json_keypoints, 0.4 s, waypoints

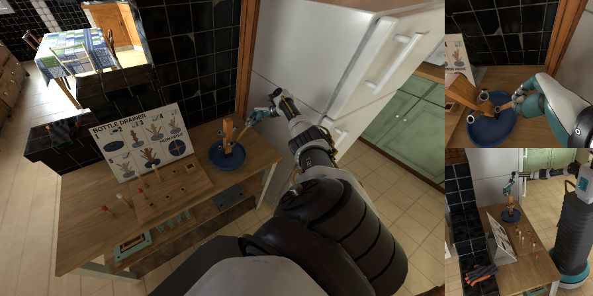R 463 -612 198, 20 61 -77, 90 -42 -10, 4, tips 15 36 124, 24 52 126, 6 58 125, -10 43 56, -22 42 51. Base. Head -42 48. Camera 49 -60 777, 50 -44 -75, -67 -75 0
{"arm": {"points": [438.9, -684.6, 290.7, 452.0, -606.9, 199.5, 473.4, -616.8, 197.2], "thumb": [15.2, 36.1, 124.3], "index": [23.7, 52.0, 125.6], "middle": [5.8, 57.6, 125.5], "ring": [-10.5, 42.9, 55.8], "little": [-22.1, 42.0, 50.9]}, "base": [0.0, 0.0, 0.000], "head": [-0.728, 0.843]}

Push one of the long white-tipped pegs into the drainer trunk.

{"arm": {"points": [439.2, -683.0, 291.2, 453.8, -606.0, 199.7, 471.9, -614.4, 197.8], "thumb": [16.1, 47.5, 120.8], "index": [22.2, 46.7, 123.6], "middle": [6.2, 50.6, 122.5], "ring": [-10.7, 43.2, 55.6], "little": [-21.6, 41.9, 50.8]}, "base": [0.0, 0.2, 0.001], "head": [-0.727, 0.842]}
